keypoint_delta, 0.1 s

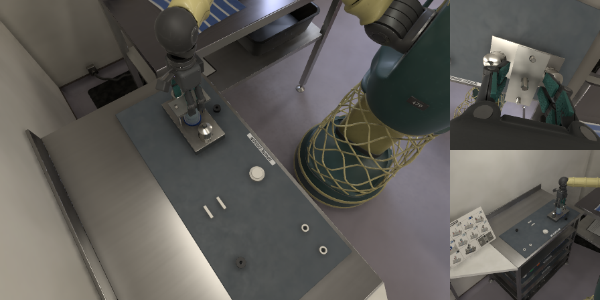R -93 613 448, 0 100 0, -58 0 82, 66. Camera 755, 1 90 43, 100 -2 0

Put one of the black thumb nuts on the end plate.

R501478500
